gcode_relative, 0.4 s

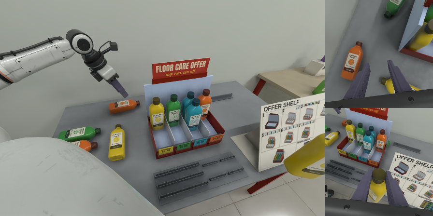R 507 -188 386, 32 67 -67, 90 -44 -1, 32. L 433 504 239, 37 -3 -93, -19 -98 -4, 46. Base. Head 36 42. Camera 138 49 591, 60 44 -67, 59 -81 0

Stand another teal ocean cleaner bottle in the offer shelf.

T1 G91 G1 X0.0 Y0.0 Z0.0 A0.0 B0.0 C0.0 S0.5
T2 G91 G1 X51.3 Y32.7 Z-55.7 A8.9 B6.2 C-7.5 S45.7
